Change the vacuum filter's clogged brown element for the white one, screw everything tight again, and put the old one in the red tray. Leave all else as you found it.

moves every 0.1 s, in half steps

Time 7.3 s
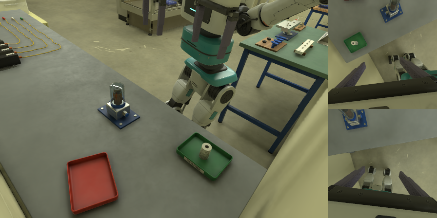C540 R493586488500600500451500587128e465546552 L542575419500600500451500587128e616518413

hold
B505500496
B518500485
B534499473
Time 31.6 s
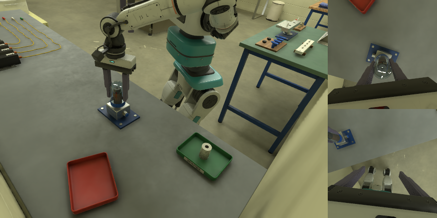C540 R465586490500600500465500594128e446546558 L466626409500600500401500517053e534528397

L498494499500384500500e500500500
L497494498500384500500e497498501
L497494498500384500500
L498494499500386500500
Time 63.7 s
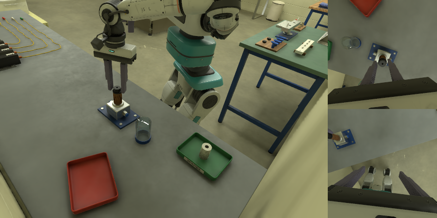C540 R465586490500600500465500594128e446546558 L466617409500600499407500536040e538531394

L500500500500620500500
L500500500500618500500e504522489
L500500500500618500500
L500500500500618500500
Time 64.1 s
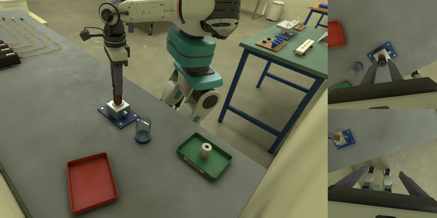C540 R465586490500600500465500594128e446546558 L466617409500600500470500595040e538535392

L500500500500620500500e499504497
L500502500500620500500
L500502500500618500500
L500502500500618500500e498494503
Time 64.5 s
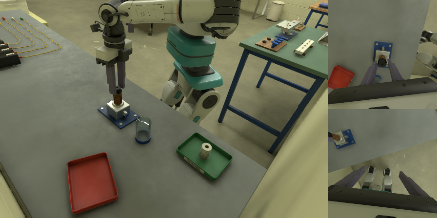C540 R465586490500600500465500594128e446546558 L466617409500600500547500588040e538537391

L500500500499618502500
L499498502499618502500
L502500501500620500500e499496502
L501500498500620500500
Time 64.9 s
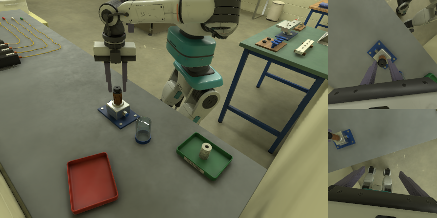C540 R465586490500600500465500594128e446546558 L466617409500600501600500508040e538536392

L500498500500618500500
L500500500500610500472e499498502
L498500499500570500500
L498500499499526502500
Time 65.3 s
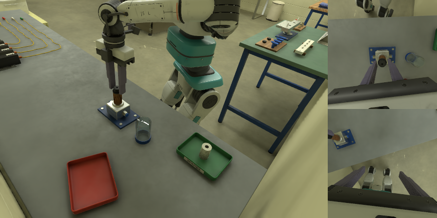C540 R465586490500600500465500594128e446546558 L466617409500600501579500438040e538535392

hold
hold
hold
hold
hold
